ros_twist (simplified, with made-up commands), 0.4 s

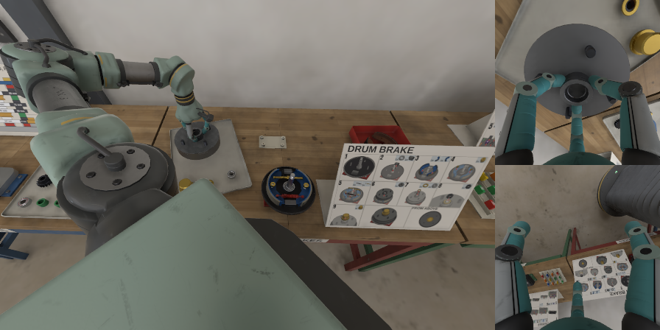R 363 -403 460, 0 0 -100, 0 100 0, 142, tips 0 -82 147, 71 41 147, -71 41 147. L 291 593 138, 1 0 -100, -68 -73 0, 42, tips 0 27 146, 25 -14 146, -26 -17 146. Base. Head 48 54. Camera 74 60 683, 39 43 -81, 74 -67 0

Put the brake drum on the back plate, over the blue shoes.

right_twist: {linear: {x: 0.000, y: -0.001, z: 0.000}, angular: {x: 0.00, y: 0.00, z: 0.00}}
right_gripper: {position: 0.142}
right_thumb: {thumb_x: 0.000, thumb_y: 0.000, thumb_z: 0.000}
right_index: {index_x: 0.000, index_y: 0.000, index_z: 0.000}
right_middle: {middle_x: 0.000, middle_y: 0.000, middle_z: 0.000}
left_twist: {linear: {x: 0.032, y: -0.094, z: 0.065}, angular: {x: 0.00, y: 0.00, z: 0.00}}
left_gripper: {position: 0.027}
left_thumb: {thumb_x: 0.000, thumb_y: 0.000, thumb_z: 0.000}
left_index: {index_x: 0.000, index_y: 0.000, index_z: 0.000}
left_middle: {middle_x: 0.000, middle_y: 0.000, middle_z: 0.000}
cmd_vel: {linear: {x: 0.000, y: 0.000}, angular: {z: 0.000}}
head: {pan: 0.00, tilt: 0.00}
